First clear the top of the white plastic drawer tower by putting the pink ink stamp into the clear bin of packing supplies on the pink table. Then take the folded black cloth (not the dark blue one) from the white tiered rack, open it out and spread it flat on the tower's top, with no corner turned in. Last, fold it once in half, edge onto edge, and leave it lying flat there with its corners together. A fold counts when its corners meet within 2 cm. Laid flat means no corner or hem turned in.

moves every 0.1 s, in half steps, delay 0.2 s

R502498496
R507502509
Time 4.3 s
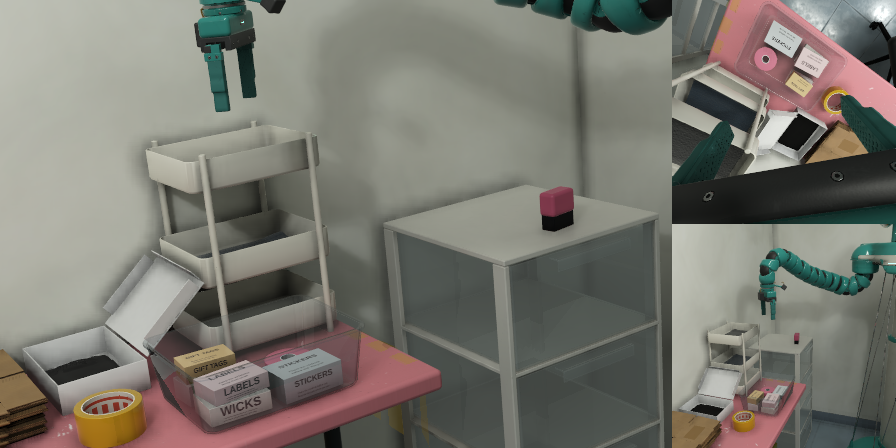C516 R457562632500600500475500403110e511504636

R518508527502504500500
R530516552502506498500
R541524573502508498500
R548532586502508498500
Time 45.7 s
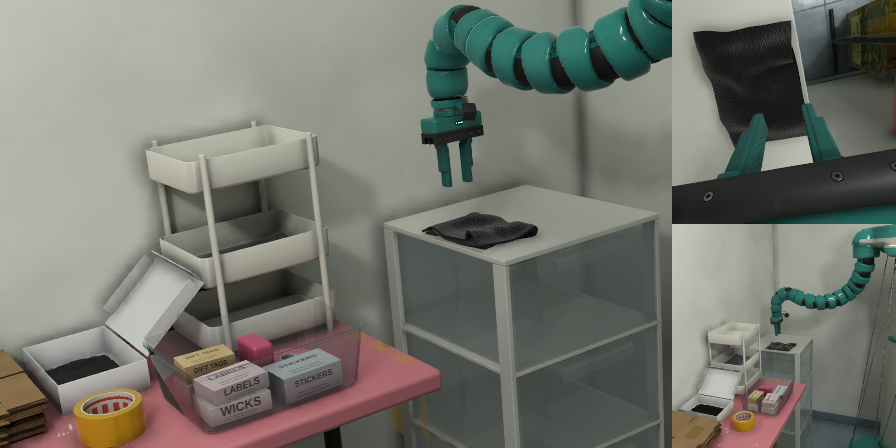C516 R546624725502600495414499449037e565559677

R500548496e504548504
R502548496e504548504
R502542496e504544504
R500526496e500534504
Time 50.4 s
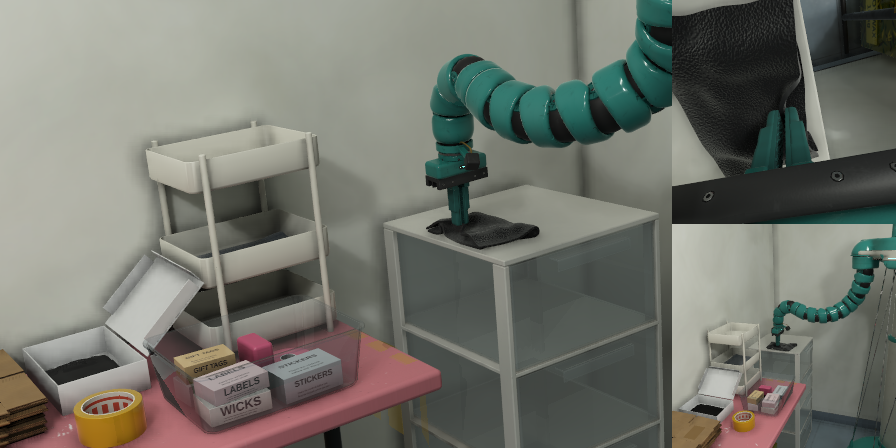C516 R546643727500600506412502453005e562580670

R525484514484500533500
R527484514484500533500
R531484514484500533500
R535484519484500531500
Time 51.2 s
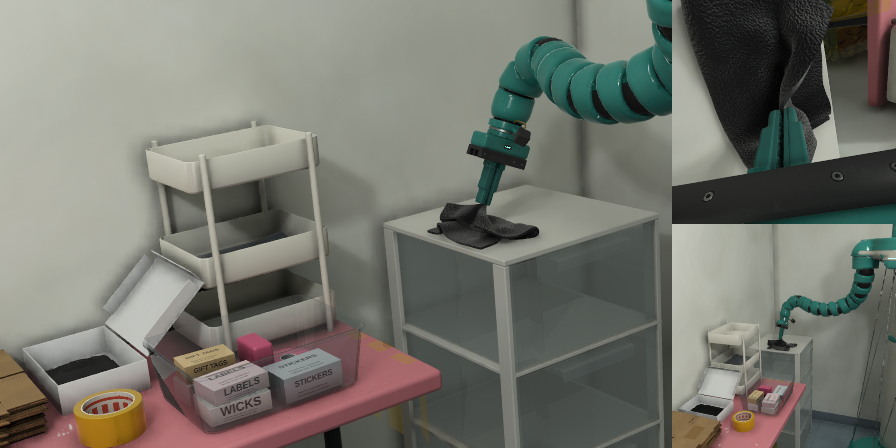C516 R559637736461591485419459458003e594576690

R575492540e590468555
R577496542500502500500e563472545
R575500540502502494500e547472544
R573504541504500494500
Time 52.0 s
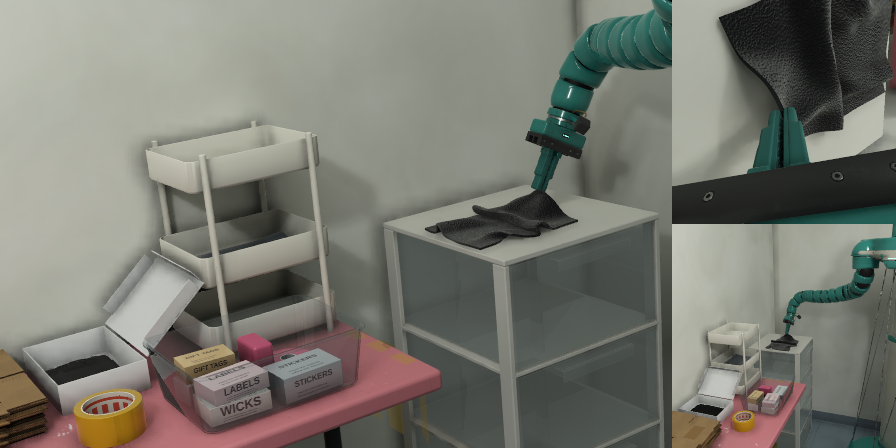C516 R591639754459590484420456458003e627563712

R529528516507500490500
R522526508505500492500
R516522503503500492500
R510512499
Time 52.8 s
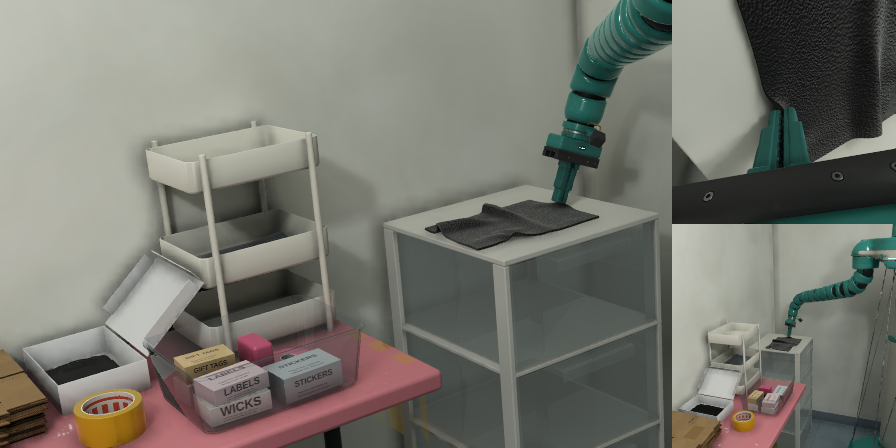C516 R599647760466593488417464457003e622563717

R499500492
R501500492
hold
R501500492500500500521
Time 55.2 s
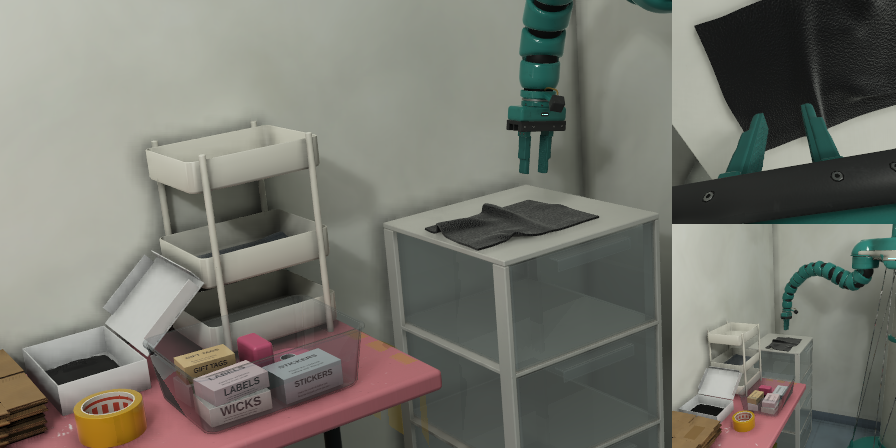C516 R585628750487599492412485454036e600522720

R494488504502500496500e494502494
R494488502502500496500e501508486
R489496483500500496500e500518478
R486500477e504522478
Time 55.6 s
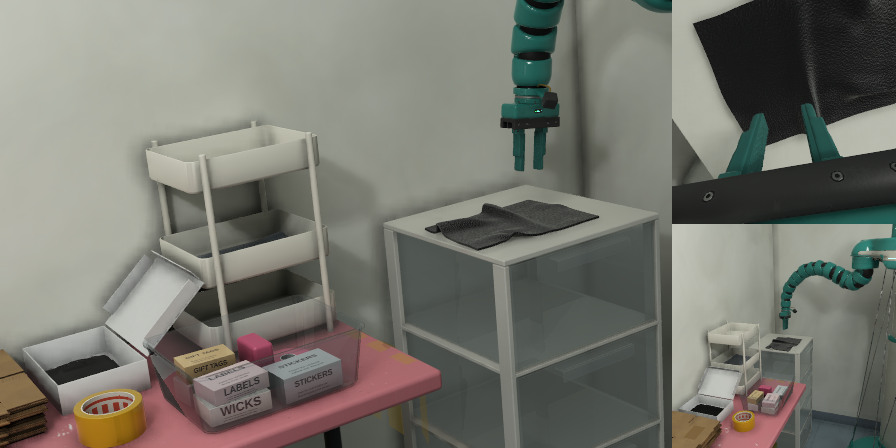C516 R584626751491599493412488454036e597520719

R487500481500500498500e505520482
R489494489500500498500e507516488
R481490485500500494504e493512485
R458482469503498486500e470512468
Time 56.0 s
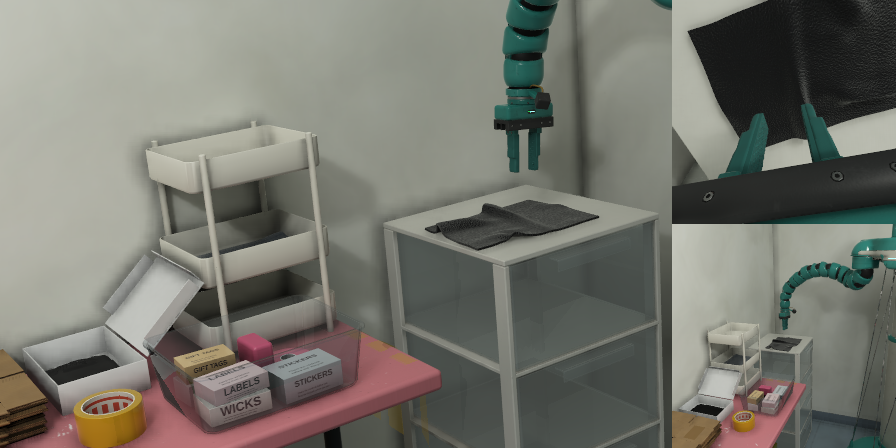C516 R580626748494600493412491453036e596522714

R435472457506496478508e447510454
R424468448504496474500e431506455
R419466450504498474504e423502462
R419466450504498472500e424514466
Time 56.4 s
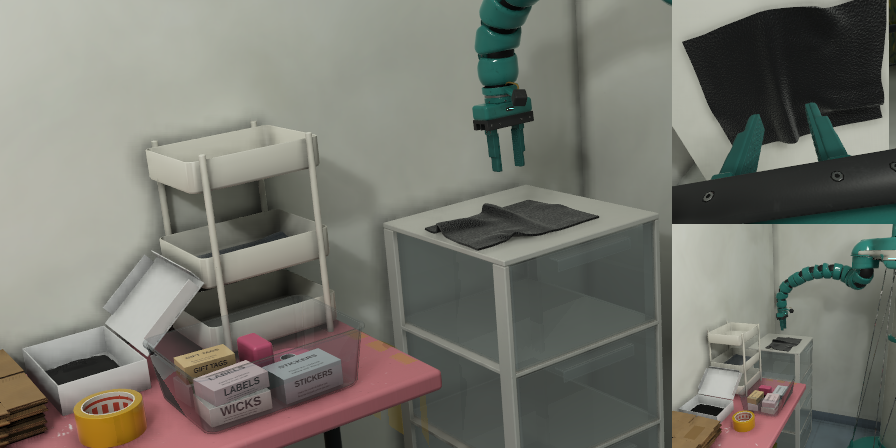C516 R571622741506600495413503452044e589523706

R423466454506498474500e434526469
R442472464503498480500e447532482
R462478475503500484500e457526489
R481488487e474516496
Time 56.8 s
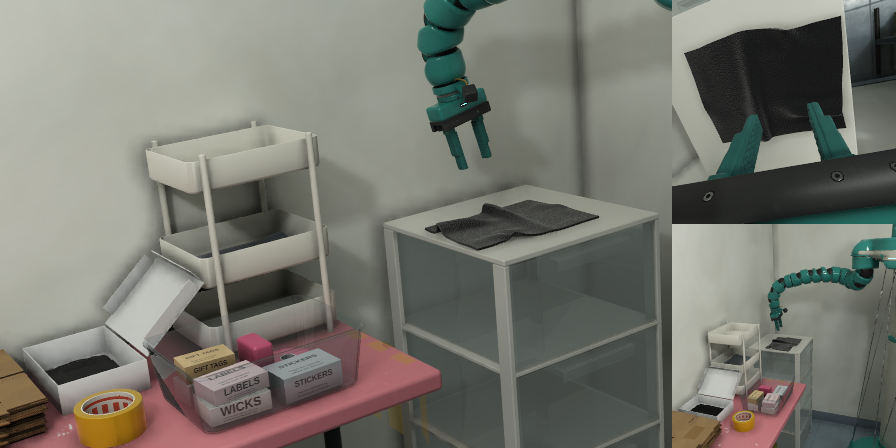C516 R554615731525597499416521451048e574526697

hold
hold
hold
R500502498500506500503
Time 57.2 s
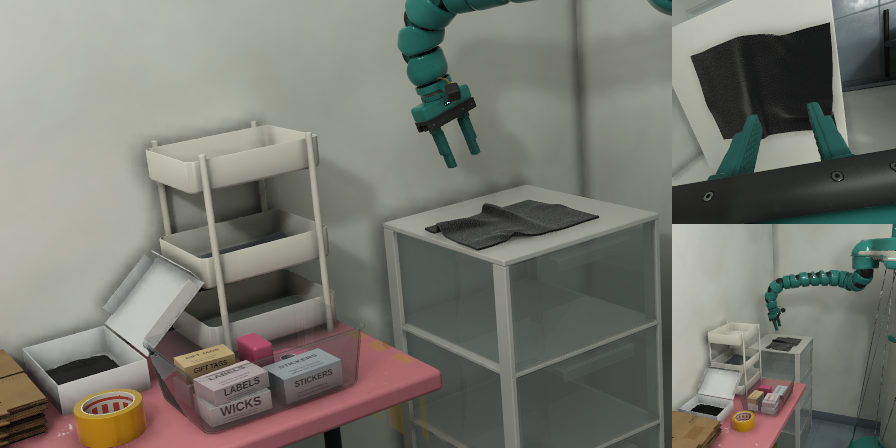C516 R550614729530595500417526451048e569529695

R498506498502514502504
R496512498504524504500
R494516500506532504500
R492518499506534506500
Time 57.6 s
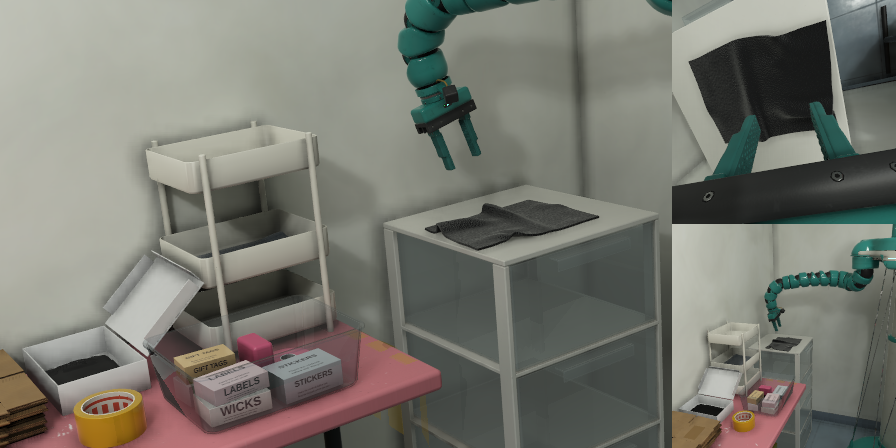C516 R550615729529596499413526457052e568529696

R492518501506536506503
R494516500508536507500
R492518499508536507500
R494518500506536506500e507518511
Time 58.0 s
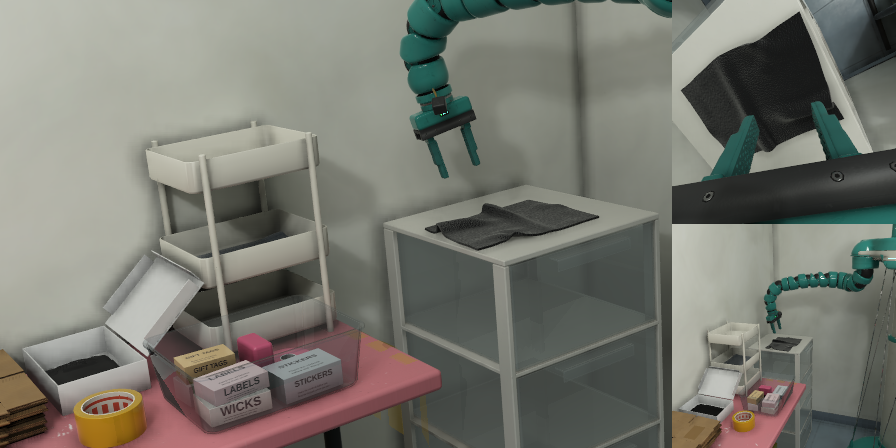C516 R548619730525597495404523482055e568532698

R494520500506536506504e505520510
R494520500506536506500e507518509
R494518500506536506500
R492518499506536506500
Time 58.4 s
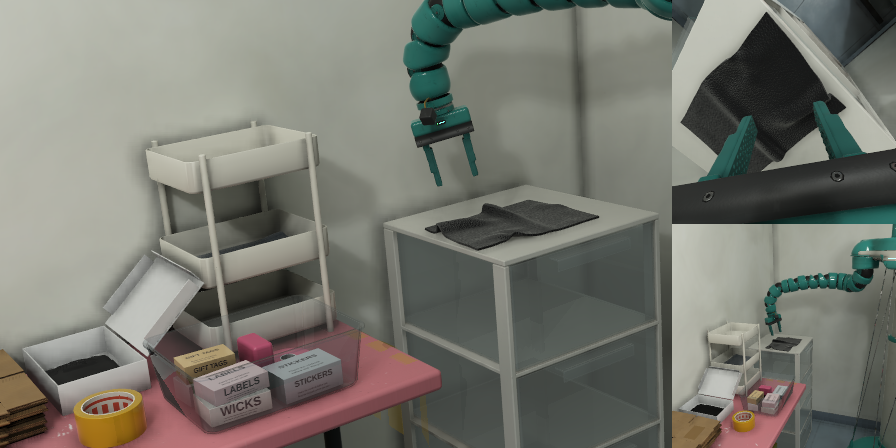C516 R546624730519598494402519509059e570535699

R492518501508536505503
R492518499508536505500
R494518502506536506500e508518507
R494516504506536506500e514516505
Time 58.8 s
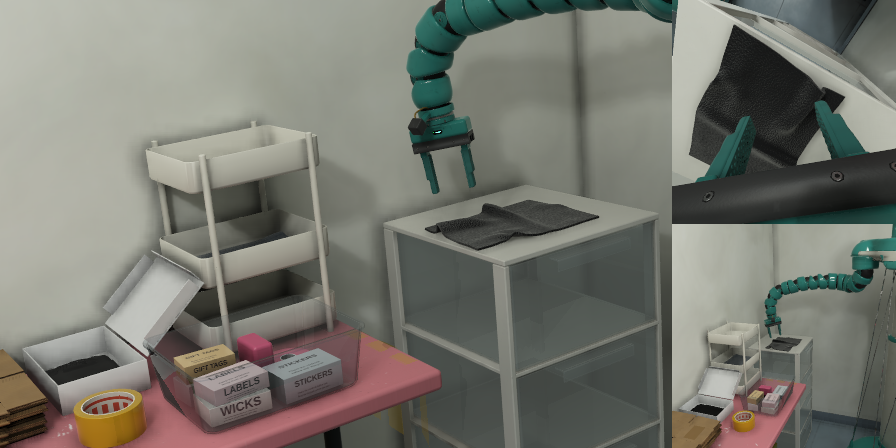C516 R544629731513599494409515539062e570537700

R494518502508536507503e506512502
R494518502508536507500e504508502
R492516501506536506500e504510504
R492516503506536506500e504512504
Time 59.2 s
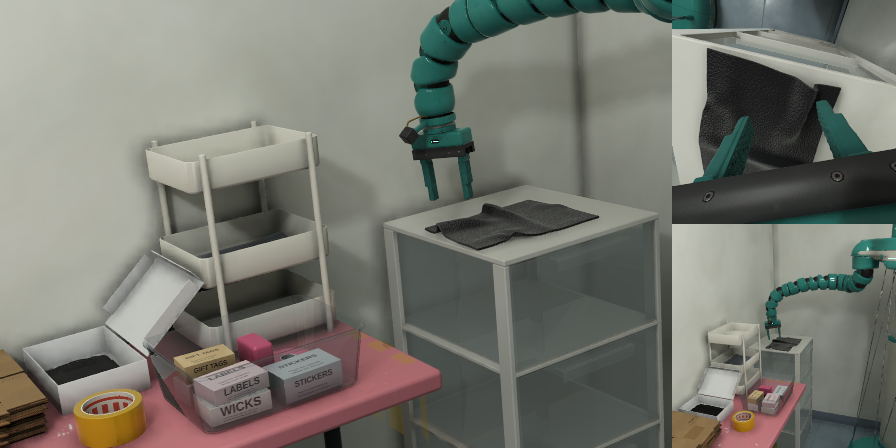C516 R542633732508600495420509559065e571539701

R494518502506536506503
R496518500508534507500
R496516500506528504500
R498518500504518502500
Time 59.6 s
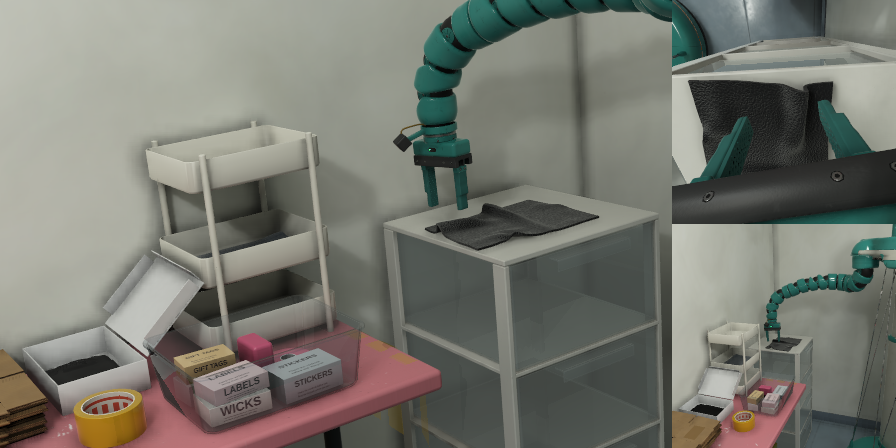C516 R540638733502600498441503580068e572541701

R496524502504510502500
R498532498
R502536496500500500500
R502536496
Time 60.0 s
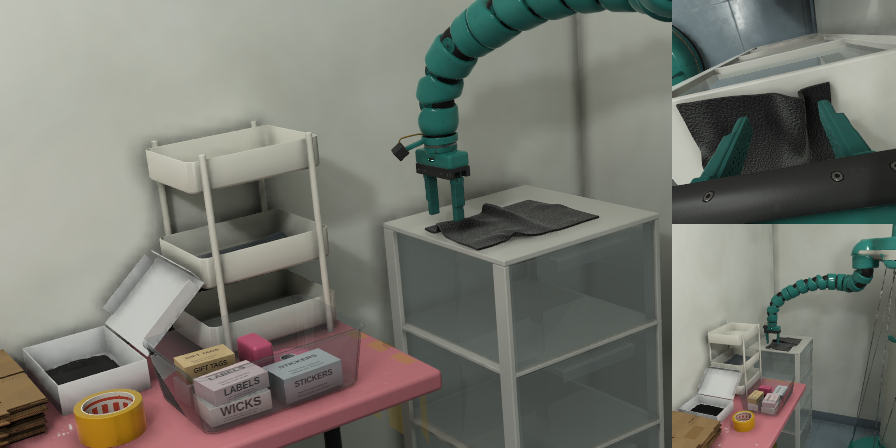C516 R540642733500600500448500586068e571543701

R500532496500500500506
R499518492502498500500
R497504490502496500512
R497502486500496500500
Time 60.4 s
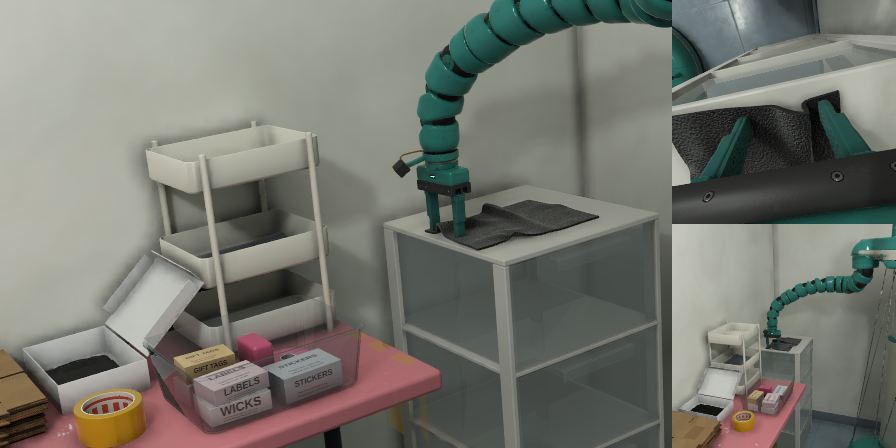C516 R540650733501600499448501586068e569549702

R495502486500496500500
R497502488
hold
hold
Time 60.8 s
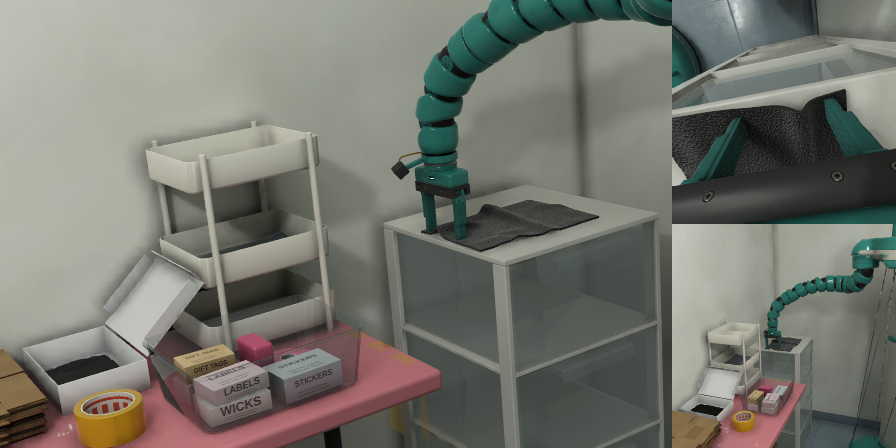C516 R539650731501600500446500584080e568549701

hold
R501502490498498502506
R497502484498496502511
R497502482498496500500
R495502484500496500500
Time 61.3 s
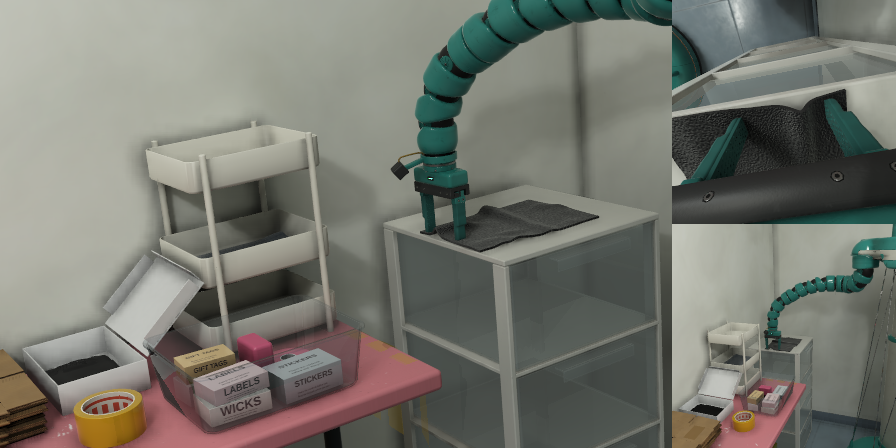C516 R538650730500600500445500584080e568549700

R497502486
R499498488
R499486492e504498498
R500470494e506488498
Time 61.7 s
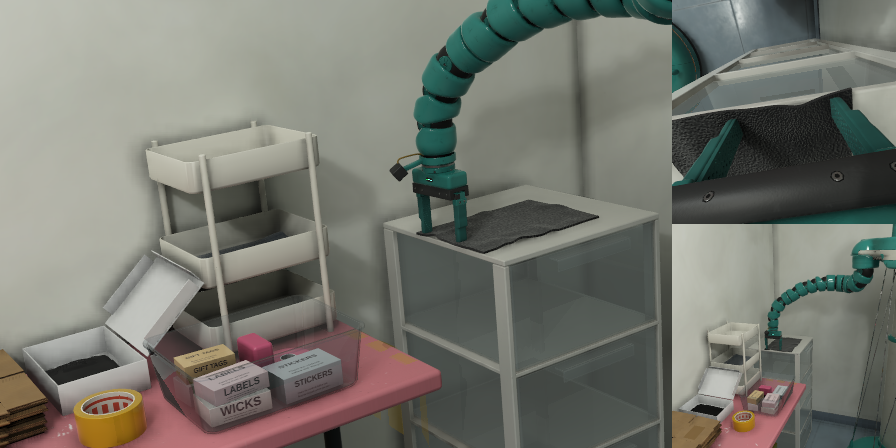C516 R537650728500600500443500582091e567548699

R504454494498498500500e514472497
R507446492498496498497e514470495
R507458492498486496500e504480498
R507478492496474494500e498494502
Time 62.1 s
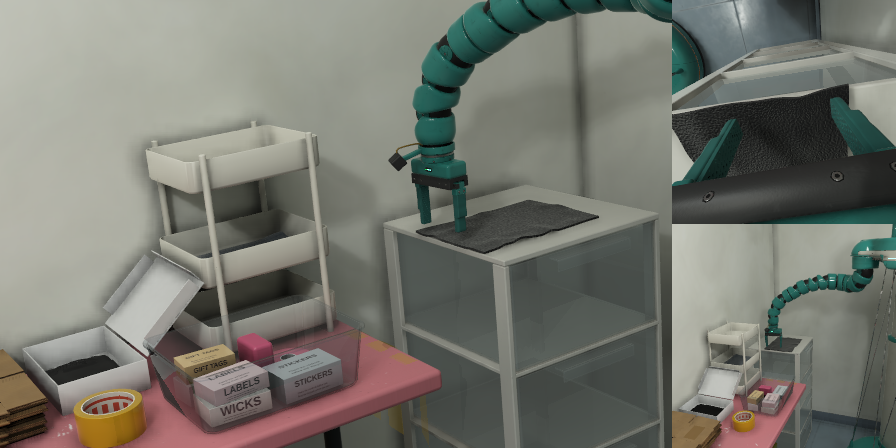C516 R538643727500600500443501582091e569544698

R507490492495466492500e492506505
R507490492495464492493e494510504
R506488494495464492500
R508486495495464490496
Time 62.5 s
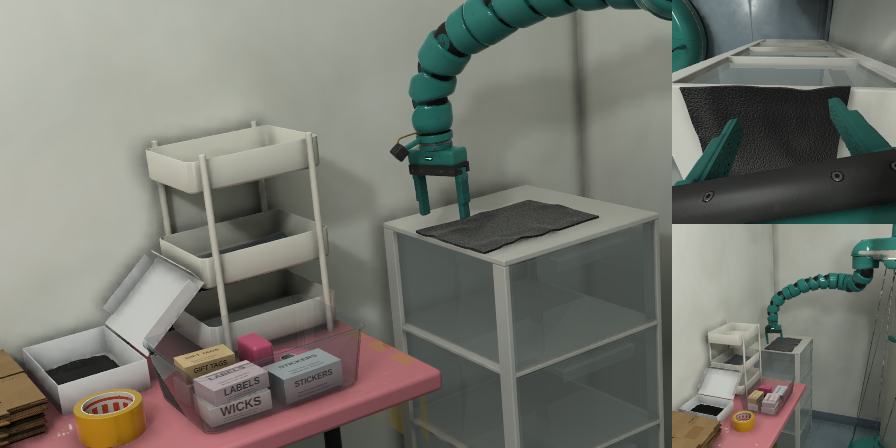C516 R538639726505600497428506569081e569541697

R508488495495464490500
R509488491495464490496
R509488491495464492500
R507486492497462492497
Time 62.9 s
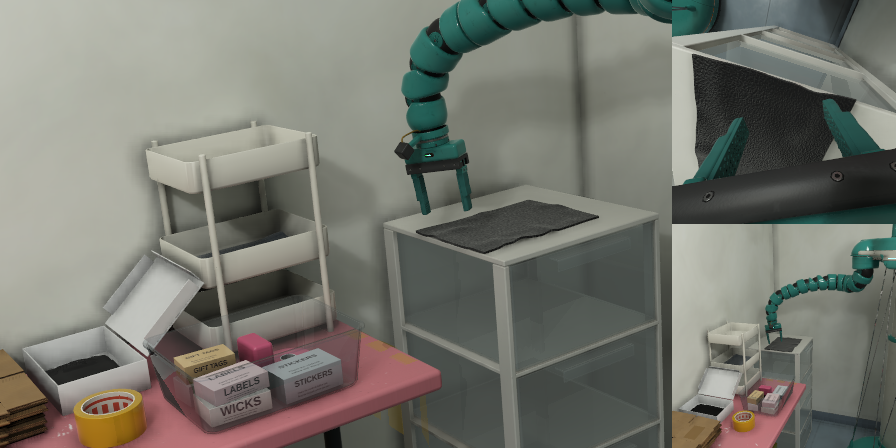C516 R540637726513599496413514547073e567542697

R509488493497464492500
R509488493495464490496
R511488493495464490500
R509486493495464490496
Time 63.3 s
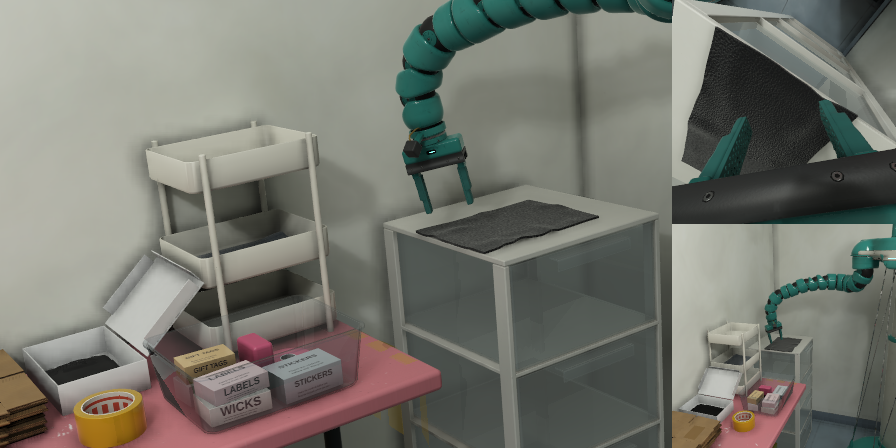C516 R541635724520598497405520522066e564540695

R508486495495464492500
R509488493495464492497
R509488493497464492500
R509488493497464490496
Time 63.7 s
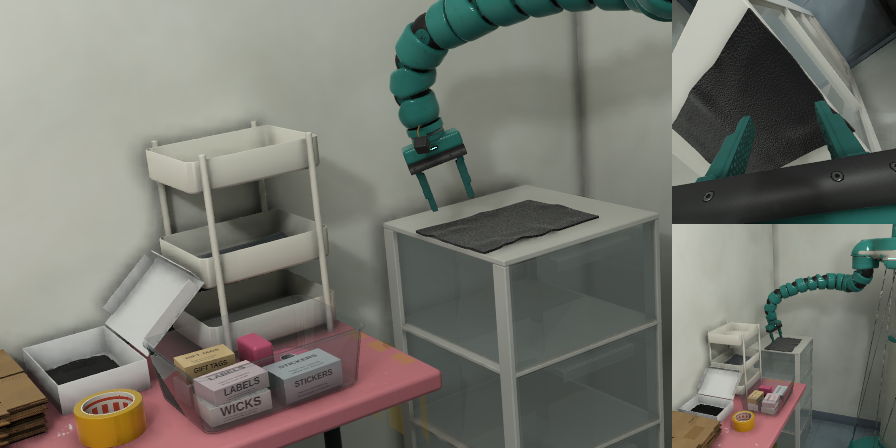C516 R543632723527596500404527494059e561539694

R509488493495464490500
R506488494495464492497
R506486496495464492500
R506486494497466492500e495500488
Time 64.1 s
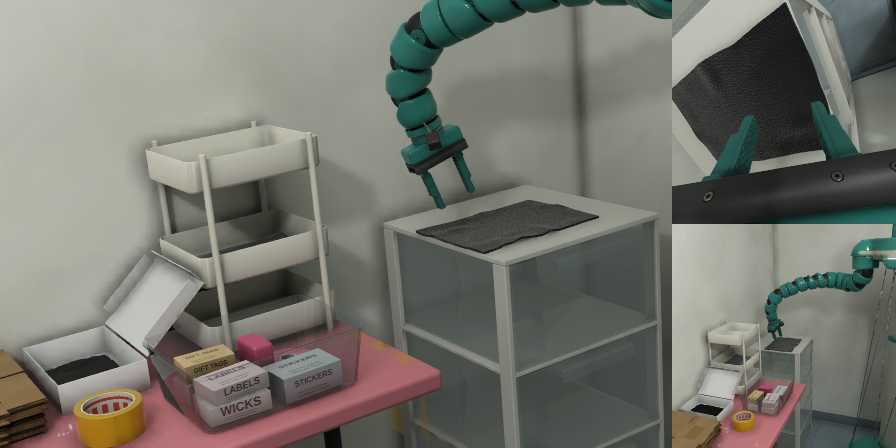C516 R544630722533594505411533468052e559537691

R504488494496474494500
R504492496498482496500
R504496498498490496500
hold
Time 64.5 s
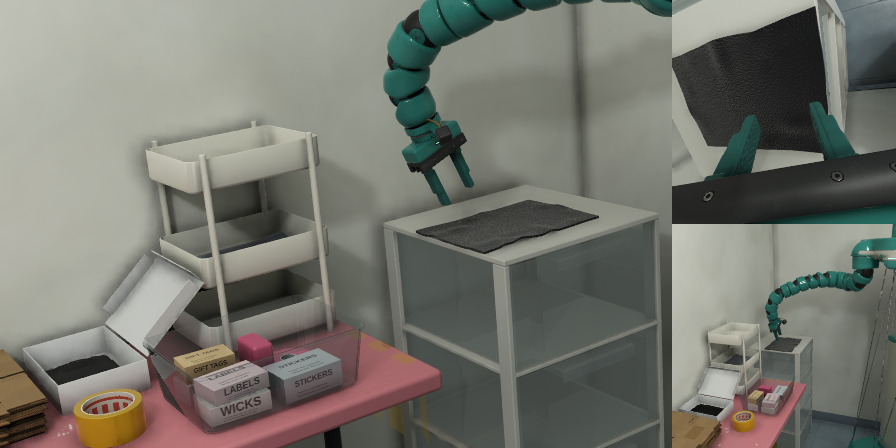C516 R545628722536593510422536449052e558536688

R502498496
hold
R504498498502500500500
R510508503506500498500
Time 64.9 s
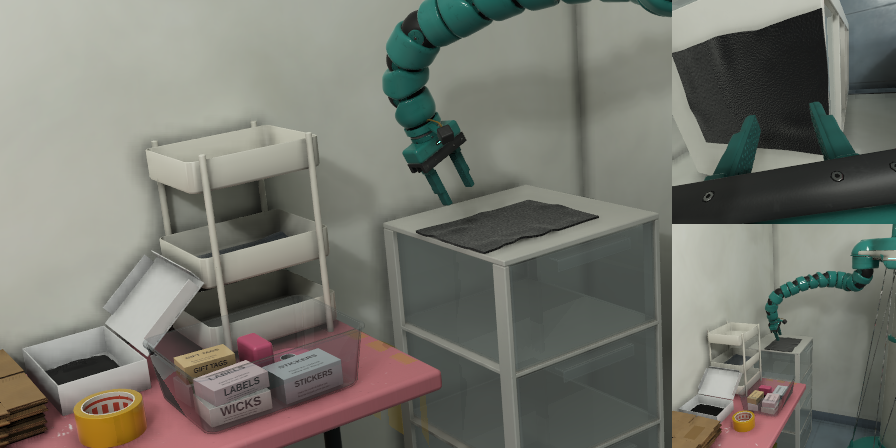C516 R546628722538592510424537446052e558536688

R520520507512500497500
R527534512518500495500e473504488
R535540515523500494500e457504485
R527534512520500495500e467512488
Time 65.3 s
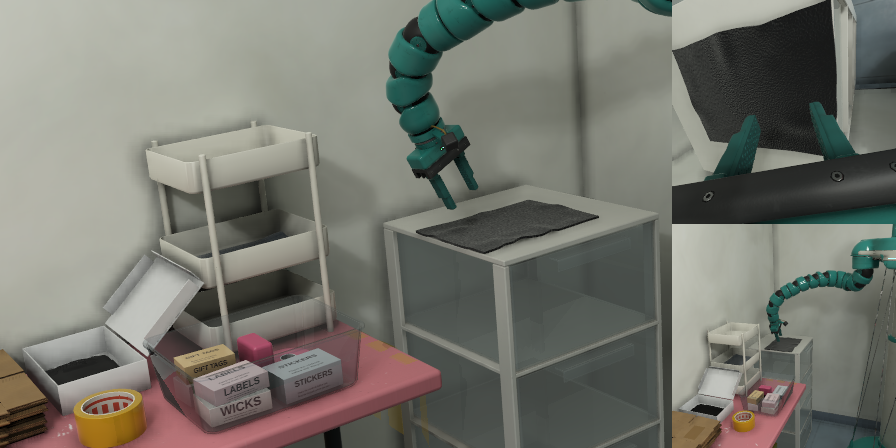C516 R548631724539591516425541449052e557537687

R520526507514500497500
R512526503
R508528501
R502528498502500500500
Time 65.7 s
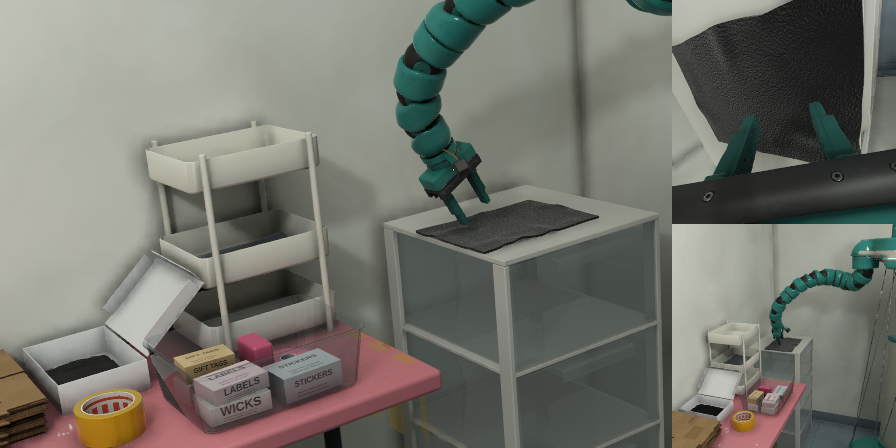C516 R553639726542587526426549454052e551539684

R500526496
R496514496
R492502493
R489500491
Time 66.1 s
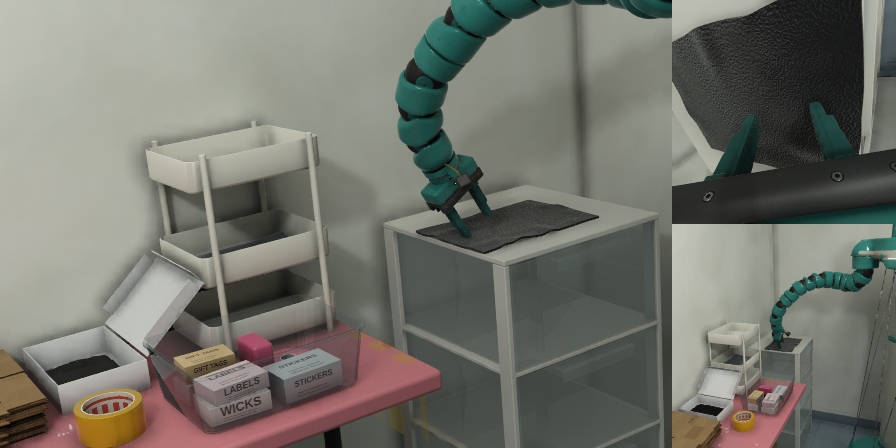C516 R554645726542587527426550455051e551544685

R489498489
R485488487
R481480485
R467482480
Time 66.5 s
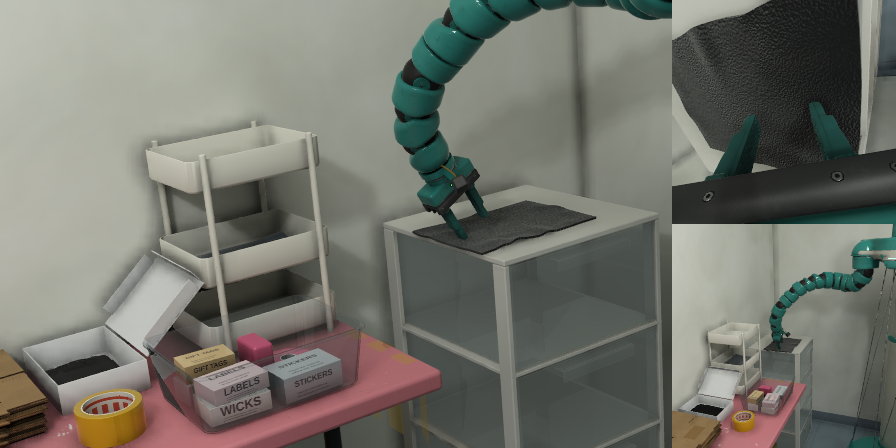C516 R551645725542587527426550455052e550545685

R454492471
R446500466e461512483
R448506466e459514483
R462516473
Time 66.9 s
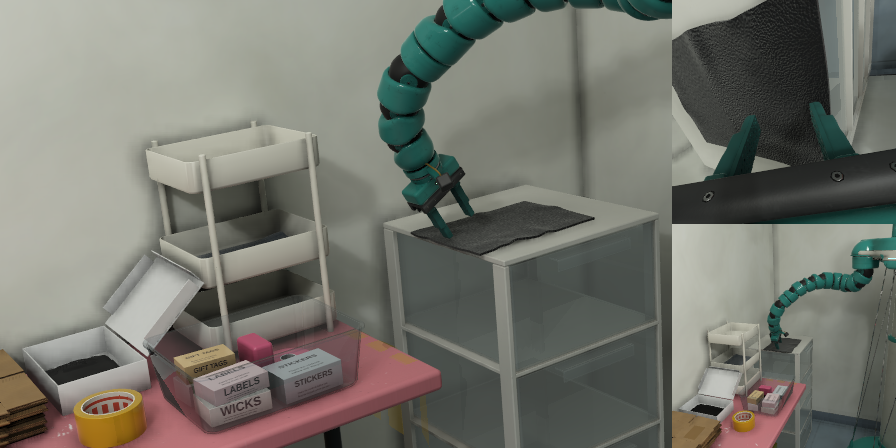C516 R543643720542587527426550455052e546544681

R479528482
R494534494
R500532500
R504520498
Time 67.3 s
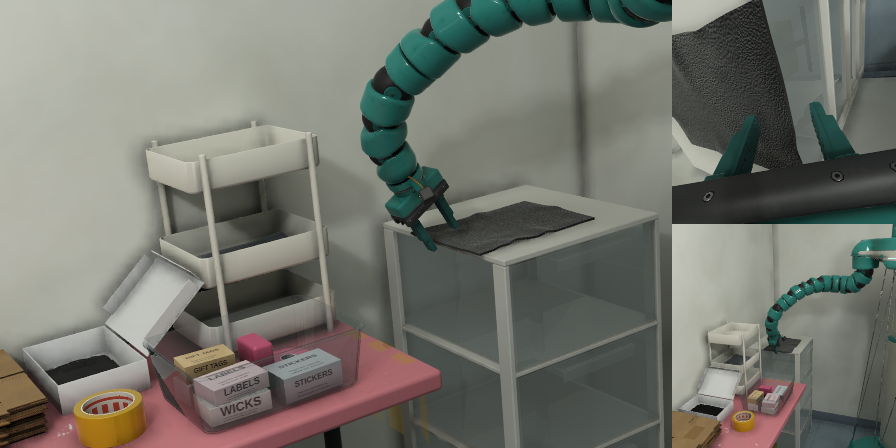C516 R536648716542587527426550455052e540549679

hold
R502496498
hold
R502498498500500500483
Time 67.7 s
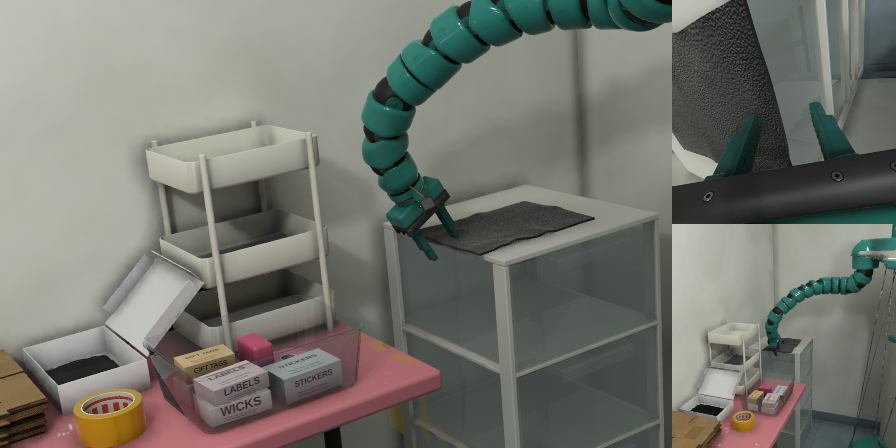C516 R536651716542587527426550455052e540553679

R508498503
R512498505498500500466
R510496503
R506494500500500500460
R502492498502500500465
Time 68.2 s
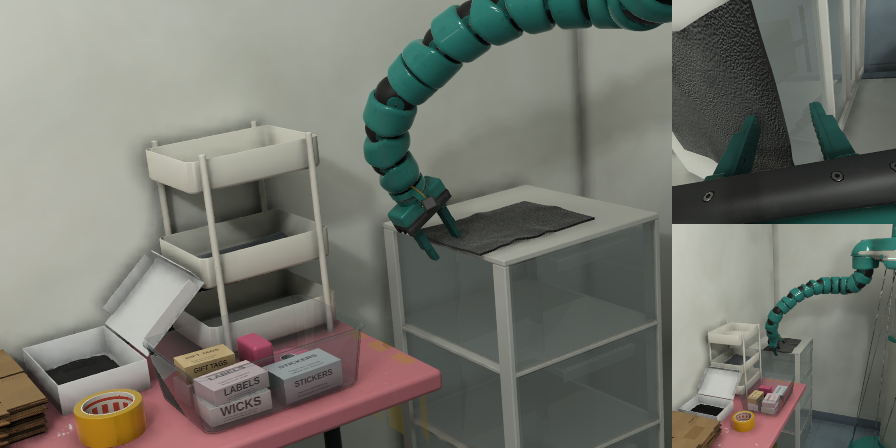C516 R537652717542587526426550454052e541553680

R500492496500500500500
hold
hold
hold
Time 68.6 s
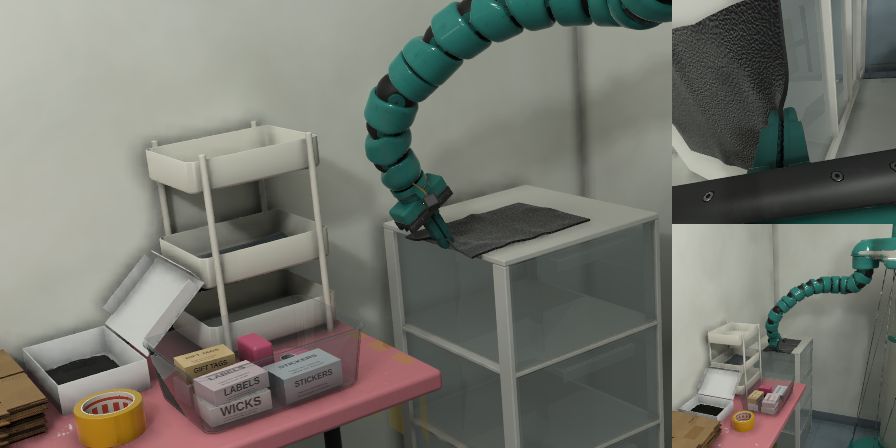C516 R538650717542587527426550454003e541552680

R502494498498500506500
R504490500493500514500
R506484500486500521500
R508480503482500527500
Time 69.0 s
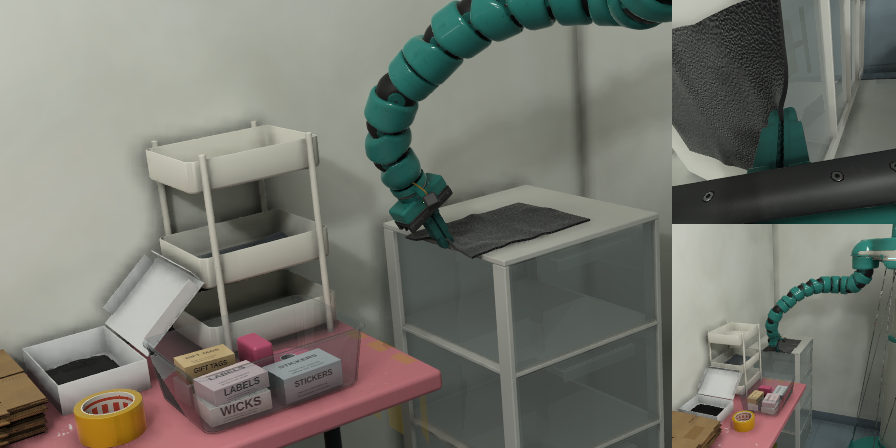C516 R538650717541588526426548454003e541551680

R512480503480500531500e562460535
R510480505482500533500
R510482503482500533500
R514480505480500533500e582482536
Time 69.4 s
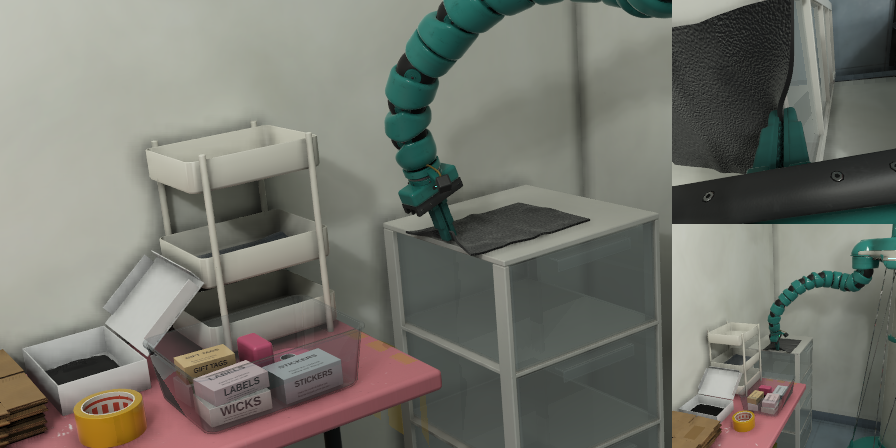C516 R539647718525596515419529449003e550541685

R517478509478500532500e579480542
R519478511480500533500e575484544
R521480512480500533500e583496546
R525482514480500533500e599510547
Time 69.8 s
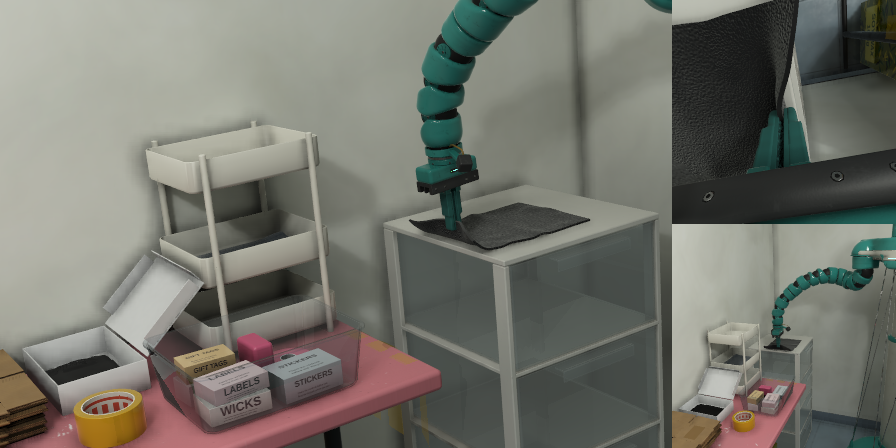C516 R542643720503600501415503447003e566536691

R529482516479500535500
R531482516482500533500
R541484521484500529500
R548484528486500525500
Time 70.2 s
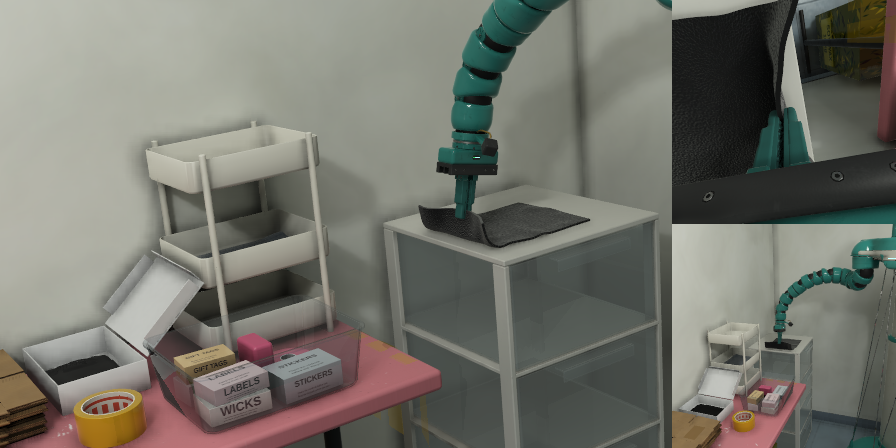C516 R547640724480597487417476449003e585537700

R560488532487500519500
R567488541491500513500
R571490539493500510500
R575492540
